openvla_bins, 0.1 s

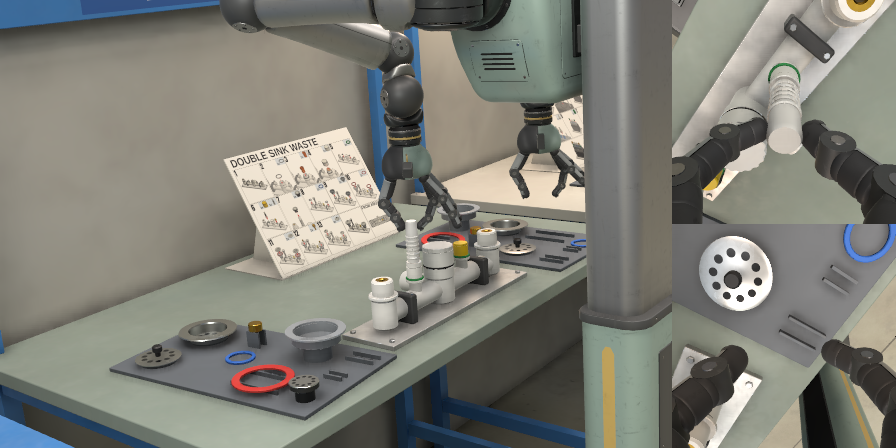R 444 -74 2071, 9 96 25, 99 -5 -13, 46, tips 0 -32 145, 23 102 129, 0 31 147, -23 101 131. L 139 -4 1762, 9 96 25, -99 5 15, 18, tips 0 19 145, 23 -85 142, 0 -17 146, -23 -85 142. Base. Camera 641, -9 -96 -25

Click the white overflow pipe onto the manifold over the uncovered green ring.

128 128 128 128 128 128 94 128 128 128 128 128 128 128 128 128 128 128 128 128 128 127 128 128 128 8 128 130 129 128 130 130 128 126 129 128 129 130 128 128 128
